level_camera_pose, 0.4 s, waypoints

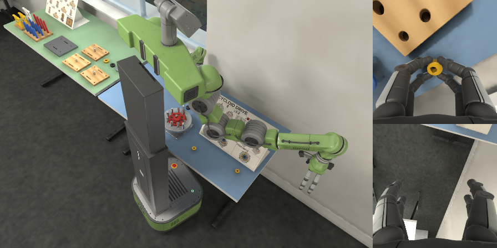R 596 1116 611, 0 100 0, 45 0 89, 126, tips 18 -74 147, 18 74 147, -18 74 147, -18 -74 147. L 136 1444 1581, 0 100 0, -20 0 98, 7, tips 19 11 146, 18 -12 145, -18 -11 146, -18 12 145. Base. Camera 1462, 3 78 63, 100 -4 0
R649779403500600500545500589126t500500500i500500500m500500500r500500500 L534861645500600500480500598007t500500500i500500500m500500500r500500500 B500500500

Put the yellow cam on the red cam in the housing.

L534860645500600500480500598000t500498500i500502500m500502500r500499500
